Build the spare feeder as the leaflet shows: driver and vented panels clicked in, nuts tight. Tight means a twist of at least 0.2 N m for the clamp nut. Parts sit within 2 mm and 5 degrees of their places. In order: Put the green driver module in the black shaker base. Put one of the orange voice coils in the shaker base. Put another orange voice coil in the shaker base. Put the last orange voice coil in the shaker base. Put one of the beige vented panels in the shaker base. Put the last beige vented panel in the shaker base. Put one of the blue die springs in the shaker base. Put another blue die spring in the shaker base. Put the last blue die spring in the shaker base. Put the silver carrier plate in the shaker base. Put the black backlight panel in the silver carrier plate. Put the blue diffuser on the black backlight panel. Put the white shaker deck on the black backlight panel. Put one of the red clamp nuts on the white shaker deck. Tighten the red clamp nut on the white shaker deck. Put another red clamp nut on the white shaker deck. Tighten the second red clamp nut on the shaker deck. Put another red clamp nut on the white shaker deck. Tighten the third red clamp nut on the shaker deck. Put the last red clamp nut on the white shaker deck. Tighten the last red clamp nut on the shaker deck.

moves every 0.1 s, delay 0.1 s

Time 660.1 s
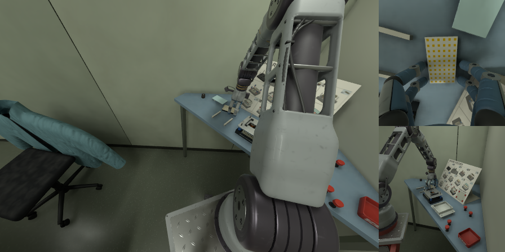C547 R568628408500600500550500587067t519461647i518543647m482540647r482461647e555502339

R494499504i500497500m500499500
R490500507i500497500
R488500508
R490501506
R495503503
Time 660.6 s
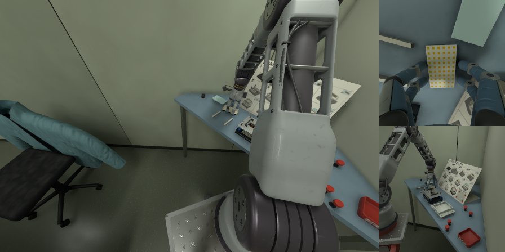C547 R564628410500600500550500587064t519460647i518541647m482540647r482461647e553502340

R499503501
hold
hold
Rt500504500i500497500m500497500r500504500
Rt500505500i500495500m500495500r500505500
R500501500t500505500
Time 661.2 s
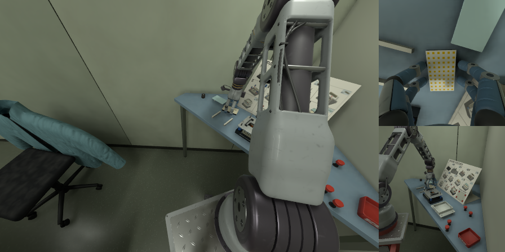C547 R563628411500600500550500587061t519462647i518539646m482539646r482460646e552503341

Rt500505500i500495500m500495500r500505500
Rt500505500i500495500m500495500r500505500
Rt500501500i500495500m500495500r500505500
Ri500500501m500501500r500505500
Rt500502499i500498500m500498500r500501500
R500501500t500507499i500493499m500493499r500506499
Rt500510498i500487498m500487498r500511498
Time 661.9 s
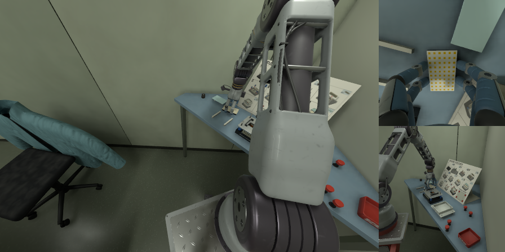C547 R563628411500600500550500587053t519467647i518536647m482535647r482466647e552503341

Rt500510498m500487498r500512498
R500500500i500487498
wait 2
R500499500
R500498499
R500495499
R500492500
R500487500
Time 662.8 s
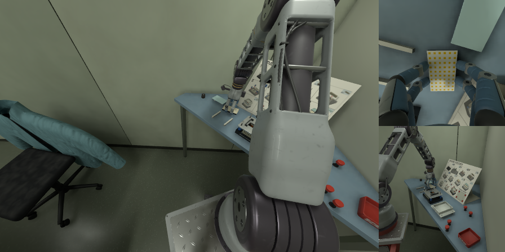C547 R563627411500600500550500587051t519468647i518535647m482534647r482467646e552502340

R500483500
R500485500
R500492500
hold
hold
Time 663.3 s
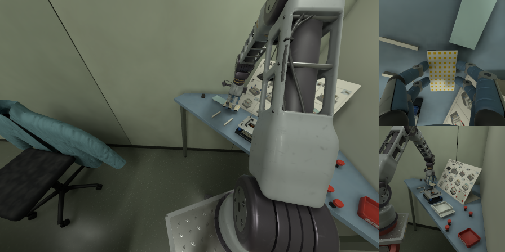C547 R563621411500600500550500587051t519468647i518535647m482534647r482467646e552499338

hold
R500487499500501500500
R500473496500502500500
R503466489500503500500
R507469481500504500500
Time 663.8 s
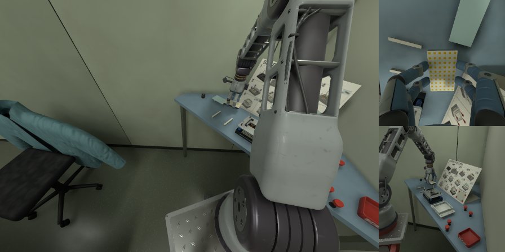C547 R563614410500600500551500586051t519468647i518535647m482534647r482467646e551497335

R511472473500505500500
R513476467500506500500
R516480460500506500500
R518483454500506500500
R517488451499507500500
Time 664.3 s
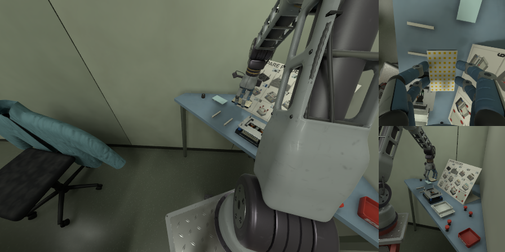C547 R570601393500600501560499580051t519468647i518535647m482534647r482467646e553484319

R517493451499507500500
R517499451499507499500
R516504452500506499500
R513510458500505500500
R510515467499504500500
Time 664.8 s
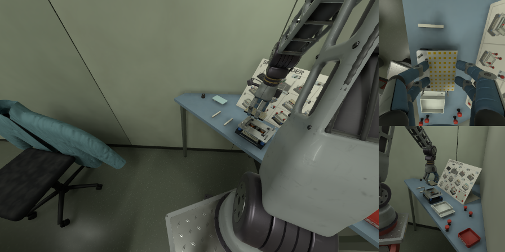C547 R579600367500600501569499573051t519468647i518535647m482534647r482467646e554475301

R507521479499503500500
R505523487
R502516494500501500500
hold
hold
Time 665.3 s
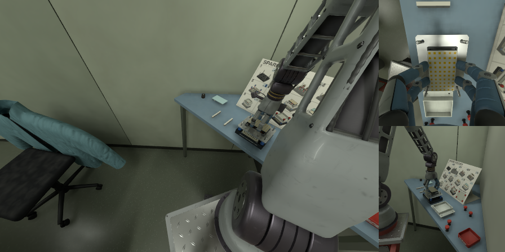C547 R582609359500600501572499570051t519468647i518535647m482534647r482467646e557475301

hold
R501501500
R501502500
R500504501
R499506501
R499508500
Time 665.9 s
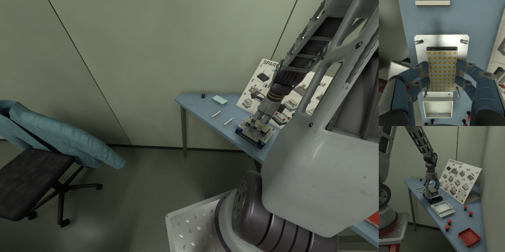C547 R582610359500600501572499570051t519468647i518535647m482534647r482467646e557476302

R500508499
R500507500
R500505500
hold
hold
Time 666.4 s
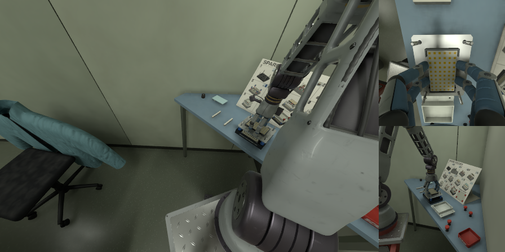C547 R582613359500600501572499570051t519468647i518535647m482534647r482467646e558477304

hold
Rt500504499i500493499m500493499r500505499
R500501500t500501500i500499500m500499500r500501500
Rt500499500i500501500m500501500r500499500
hold
Rt500499500i500501500m500501500r500499500
Rt500499500i500501500m500501500r500498500
Rt500495500i500505500m500505500r500495500
Rt500496500i500505500m500505500r500494500
Ri500505500m500505500
Ri500504500m500504500r500496500
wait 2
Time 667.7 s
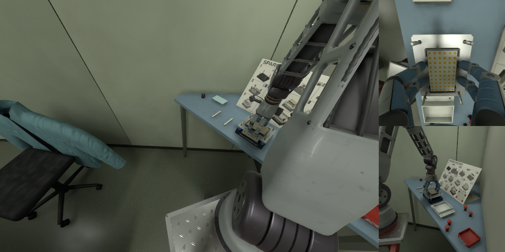C547 R582614359500600501572499570065t519462647i518542647m482541647r482460646e558477304

R499493501i500501500m500501500r500498501
R498480501
R495472508t500499500i500498500m500498500r500501500
R492475519i500496500m500497500r500503500
R488484533
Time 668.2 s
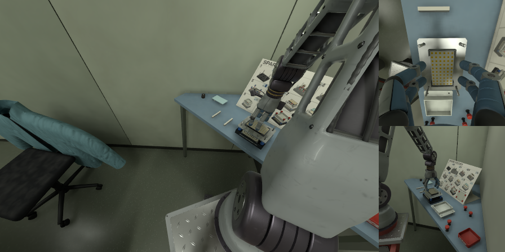C547 R581605362500600501572499570065t519461647i518542647m482542647r482459647e556475300

R484493544m500498500
R480503551
R478511554
R478514554500501500500
R479513552
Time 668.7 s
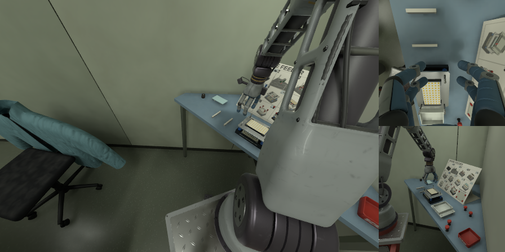C547 R571605386500600500572500570063t519461647i518539647m482539647r482461647e553481313

R479512550
R479513551
R480515552
R480515552
R480515551501501501500
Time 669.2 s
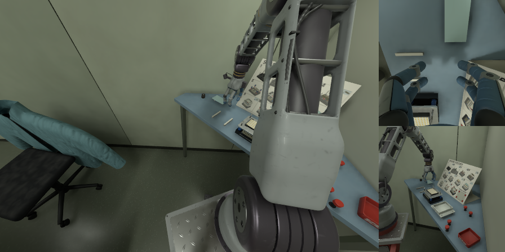C547 R559612413501600500572500569063t519461647i518539647m482539647r482461647e549495333

R480514550
R483515543
R486517532
R492515519
R496508508
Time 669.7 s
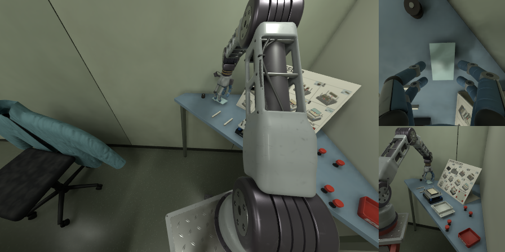C547 R550621434500600500573500568063t519461647i518539647m482539647r482461647e545513350

hold
R500499500
hold
hold
R501506499t500498500i500501500m500501500r500498500
R502511498i500502500m500502500
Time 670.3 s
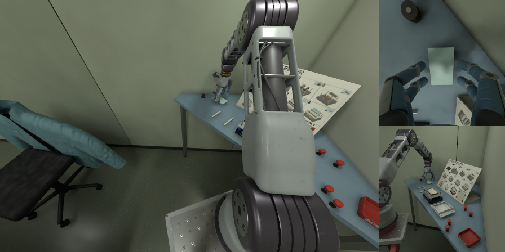C547 R549621435500600500573500568063t519461647i518539647m482539647r482461647e545515351

R502514498t500498500r500498500
R501511499
R500508500r500499500
hold
hold
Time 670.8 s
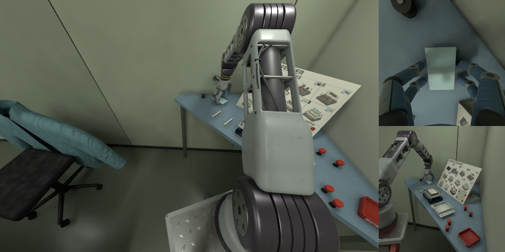C547 R550627435500600500573500568066t519459647i518541647m482541647r482459647e545517352

hold
Rt500504500i500496500m500496500r500504500
Rt500505500i500495500m500495500r500505500
Rt500505500i500495500m500495500r500505500
Rt500505500i500495500m500495500r500505500
Rt500505500i500495500m500495500r500505500
Rt500505500i500495500m500495500r500505500
Rt500502500i500497500m500497500r500503500
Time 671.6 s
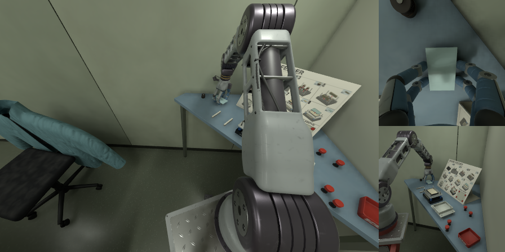C547 R550627435500600500573500568052t519466647i518534647m482534647r482466647e545517352

Rt500505499i500492499m500492499r500508499
Rt500509498i500486497m500487497r500513497
Rt500510498i500485497m500486497r500514497
hold
R500498500
R500494500
R499487500
R498480501
R498481501
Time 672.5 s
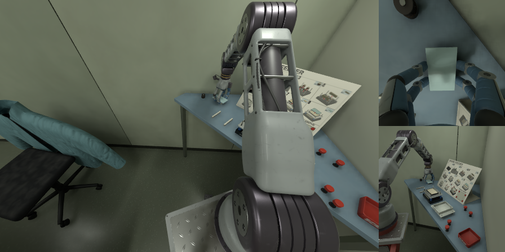C547 R550624435500600500573500568051t519467647i518534647m482534646r482466647e545516352

R499490501
hold
R500500500
hold
R502493496
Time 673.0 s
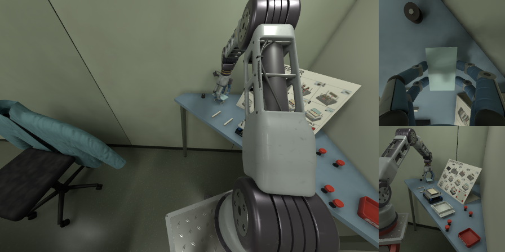C547 R549619435500600500573500568051t519467647i518534647m482534646r482466647e545514350

R505482488
R510474475
R515476462
R520482454
R521487451
